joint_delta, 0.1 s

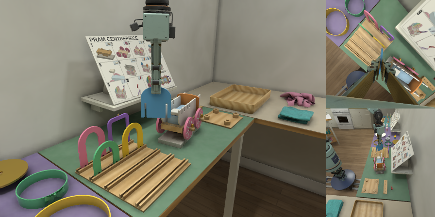R joints -10 35 102 1 42 -28, 783 138 267, 1 2 -100, 60 -80 -1, 5. Torso joints 192. Base. Camera 302 731 462, 57 -75 -34, -80 -61 0

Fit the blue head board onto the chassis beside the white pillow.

R533487492492529602495 B500500500
